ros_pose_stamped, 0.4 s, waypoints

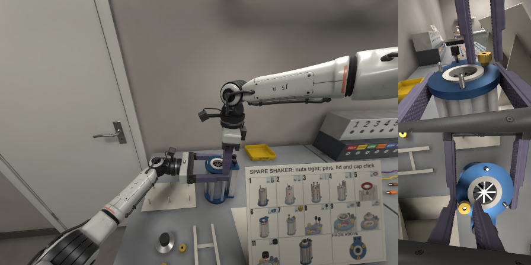R 519 -114 198, 0 0 -100, 98 -19 0, 29. L 555 -115 164, -3 -100 0, -100 3 0, 100. Base. Camera 161 -4 536, 87 -4 -48, -4 -100 0
right_pose: {position: {x: 0.5190, y: -0.1137, z: 0.1978}, orientation: {x: 0.771, y: 0.636, z: 0.001, w: 0.001}}
right_gripper: {position: 0.0293}
left_pose: {position: {x: 0.5547, y: -0.1154, z: 0.1640}, orientation: {x: 0.493, y: -0.509, z: 0.491, w: 0.507}}
left_gripper: {position: 0.1005}
base: {forward: 0.0000, left: 0.0000, turn_left: 0.000}

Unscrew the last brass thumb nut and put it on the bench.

right_pose: {position: {x: 0.5190, y: -0.1136, z: 0.1981}, orientation: {x: 0.798, y: 0.603, z: 0.001, w: 0.001}}
left_pose: {position: {x: 0.5546, y: -0.1154, z: 0.1638}, orientation: {x: 0.492, y: -0.509, z: 0.491, w: 0.507}}
left_gripper: {position: 0.0905}
